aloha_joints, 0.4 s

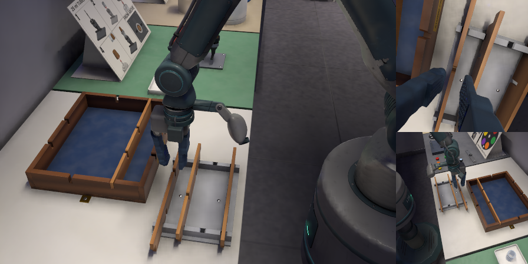R joints 0 33 120 -1 26 -98, 493 -3 946, 1 -1 -100, -99 -14 -1, 26. Torso joints 266. Camera 242 648 1597, 23 -74 -63, -95 -31 1
[0.002, 0.572, 2.099, -0.017, 0.460, -1.702, 0.29, 0.266]

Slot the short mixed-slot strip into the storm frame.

[-0.044, 0.549, 2.213, -0.008, 0.379, -1.665, 0.29, 0.266]
